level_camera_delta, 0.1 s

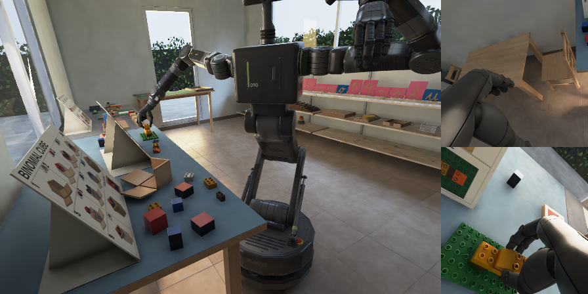R -492 339 1399, -1 100 -1, -92 -1 -39, 28, tips 15 24 124, 25 67 125, 7 67 125, -11 42 56, -22 42 51. L 350 17 612, 0 100 0, 46 0 89, 96, tips 15 12 123, 21 -106 124, 4 -106 125, -13 -107 122, -28 -104 102. Base. Camera 1146, -2 34 94, 100 6 0

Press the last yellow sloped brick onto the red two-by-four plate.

R500500500500500500504t500498500i500503500m500503500r500500500l500500500 L500500500 B500500500
